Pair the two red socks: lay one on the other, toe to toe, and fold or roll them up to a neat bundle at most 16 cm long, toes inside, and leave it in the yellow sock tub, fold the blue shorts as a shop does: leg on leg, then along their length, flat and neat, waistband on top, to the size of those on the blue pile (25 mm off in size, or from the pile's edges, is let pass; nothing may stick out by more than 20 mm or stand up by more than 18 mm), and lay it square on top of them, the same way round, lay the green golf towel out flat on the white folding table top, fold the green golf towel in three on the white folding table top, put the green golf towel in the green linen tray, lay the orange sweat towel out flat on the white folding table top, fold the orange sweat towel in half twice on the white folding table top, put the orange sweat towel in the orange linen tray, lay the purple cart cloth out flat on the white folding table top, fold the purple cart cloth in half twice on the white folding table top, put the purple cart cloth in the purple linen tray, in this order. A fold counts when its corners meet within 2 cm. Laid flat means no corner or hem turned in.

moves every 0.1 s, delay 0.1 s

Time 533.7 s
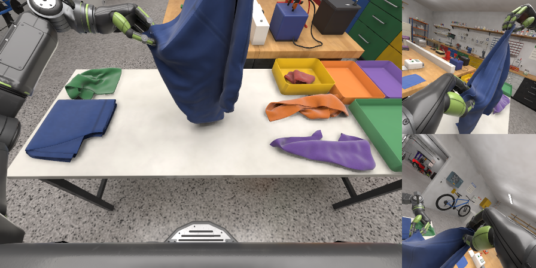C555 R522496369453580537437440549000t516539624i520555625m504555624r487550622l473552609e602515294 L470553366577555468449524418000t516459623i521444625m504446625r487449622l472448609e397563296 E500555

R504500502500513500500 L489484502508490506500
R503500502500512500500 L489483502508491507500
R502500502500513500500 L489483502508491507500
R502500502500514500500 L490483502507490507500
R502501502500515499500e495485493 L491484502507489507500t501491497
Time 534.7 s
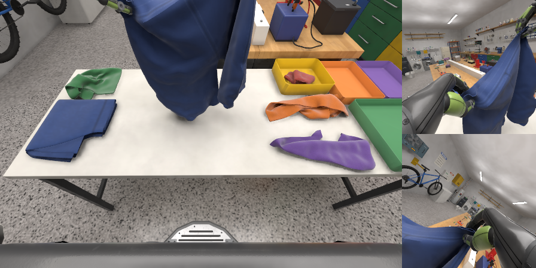C555 R525499374479581555471441575000t516539624i520555625m504555625r487550622l473552609e601502286 L458537372563576514475537411000t516458623i522444625m504446625r487450622l472448609e387550288 E500555

R502503503500511500500 L494482502506490508500
R502503503500508500500 L494481502506492508500
R501503503499505500500 L494481503505493509500
R501503503499503499500 L494480503506493509500
R501504504 L493478503507494509500e504484503
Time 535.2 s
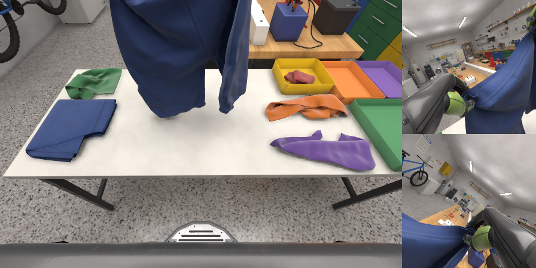C555 R526501376489581558485441580000t516539624i520555625m504555625r487550622l473552609e596499287 L454528375547582533484544411000t516458623i522444625m504446625r487450622l472448609e388543289 E500555

R500505504500500500500 L494476504506495510500e506483504
R500505504 L494475504507494510500e508483505
R501506504e497502503 L494476504507493511500
R500504504500500500500 L494475504507493510500
R499503503 L495476504507494509500
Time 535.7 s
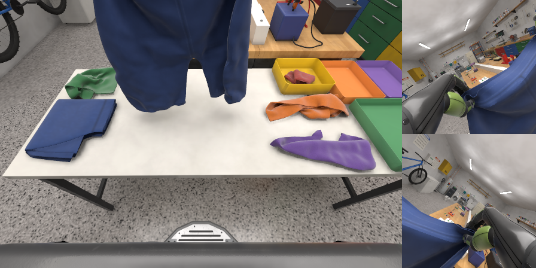C555 R526504379490582557486442580000t516539624i520555625m504555625r487550622l473552609e595500288 L449516378526584547486552416000t516458623i522444625m504446625r487450622l472448609e390533290 E500555

R500504503499500500500 L496481504506494508500
R500502502 L497485502504495506500
R500501501 L499489500503497504500
L500494499
hold
